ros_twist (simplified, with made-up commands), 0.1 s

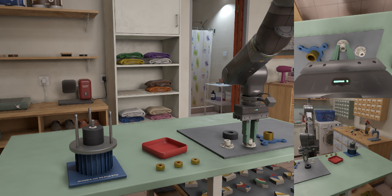R 666 6 39, 0 0 -100, -35 94 0, 20. Camera -165 350 318, 99 1 -16, 1 -100 -1

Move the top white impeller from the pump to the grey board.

twist: {linear: {x: 0.000, y: 0.000, z: -0.017}, angular: {x: 0.00, y: 0.00, z: 0.00}}
gripper: {position: 0.016}
